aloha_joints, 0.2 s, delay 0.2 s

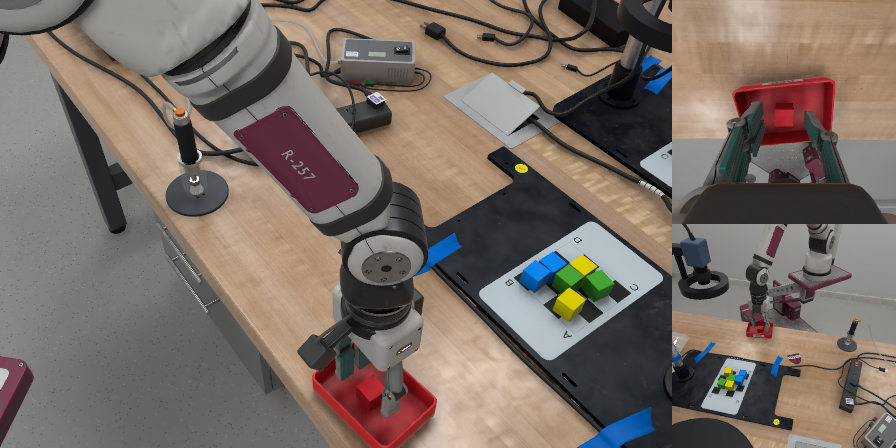R joints 65 42 -7 107 9 31 -33, 442 -476 35, 0 0 -100, -70 -71 0, 52. Torso joints 405. Camera 45 -504 739, 65 11 -75, 16 -99 0
[1.137, 0.739, -0.125, 1.865, 0.156, 0.549, -0.584, 0.43, 0.405]

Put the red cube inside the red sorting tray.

[1.115, 0.625, -0.151, 1.855, 0.135, 0.673, -0.565, 0.43, 0.405]
